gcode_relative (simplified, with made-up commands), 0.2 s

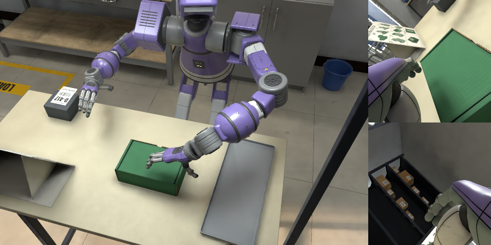R 448 -355 968, 90 12 -42, 35 37 86, 39, tips 15 20 124, 21 74 125, 4 74 125, -12 74 122. L 605 49 930, 20 -7 -98, 4 100 -6, 96, tips 15 36 107, 21 -130 107, 4 -130 108, -12 -131 105. Base. Camera 1225 287 1916, -64 -20 -74, -28 96 -2

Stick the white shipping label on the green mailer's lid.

T1 G91 G1 X-38.8 Y-46.1 Z-1.1 A5.6 B0.6 C-3.4 S39.3
T2 G91 G1 X0.0 Y0.0 Z0.0 A0.0 B0.0 C0.0 S95.5
